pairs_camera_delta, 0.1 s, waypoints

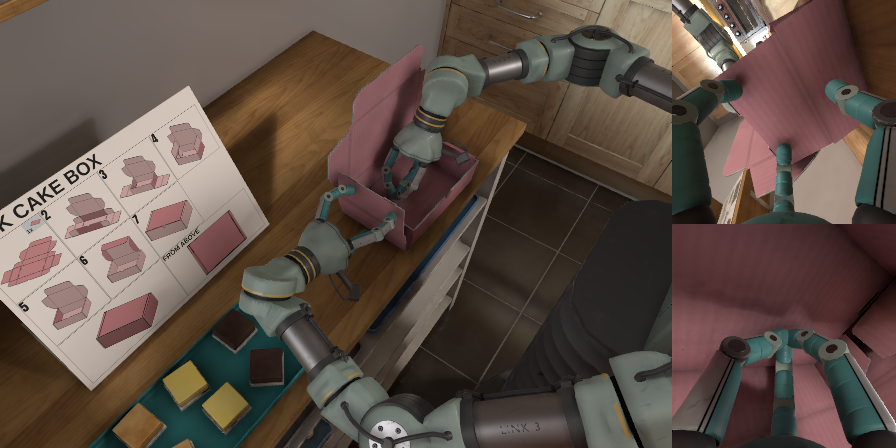R 127 -66 1086, -31 80 51, -62 24 -75, 0, tips 0 -2 145, 3 7 147, -7 4 147. L 54 -14 939, 67 -49 56, -9 69 72, 86, tips 0 51 147, 44 -25 147, -45 -26 146. Base. Camera 1686, 1 -62 -78

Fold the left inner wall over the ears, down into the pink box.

R: position x=-1 y=+5 z=+5 rotation rx=-0.5 ry=-0.4 rz=+0.3 grip=+33 thumb thumb_x=+0 thumb_y=+22 thumb_z=-15 index index_x=-28 index_y=-22 index_z=-27 middle middle_x=+29 middle_y=-17 middle_z=-25 | L: position x=+8 y=-15 z=+9 rotation rx=-2.5 ry=-3.5 rz=-0.5 grip=+1 thumb thumb_x=+0 thumb_y=-1 thumb_z=+0 index index_x=+0 index_y=+0 index_z=+0 middle middle_x=-1 middle_y=+0 middle_z=+0 | base forward=+0 left=+0 turn_left=+0.0
